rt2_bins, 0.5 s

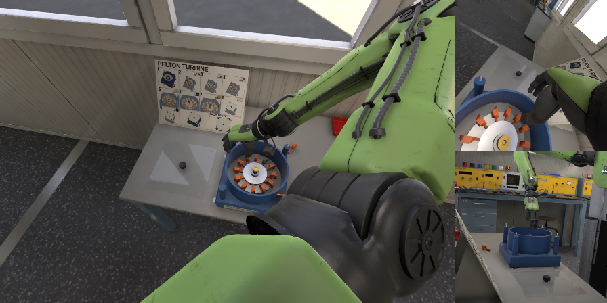R 373 -294 198, 0 0 -100, 87 49 0, 52, tips 15 13 124, 24 80 125, 6 80 125, -10 40 66. Base. Head -37 57. Camera 104 -43 769, 43 -33 -84, -61 -80 0

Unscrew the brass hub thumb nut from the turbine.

0 127 128 129 128 127 128 116 128 128 128 128 128 128 128 128 128 128 128 128 102 129 106 128 128
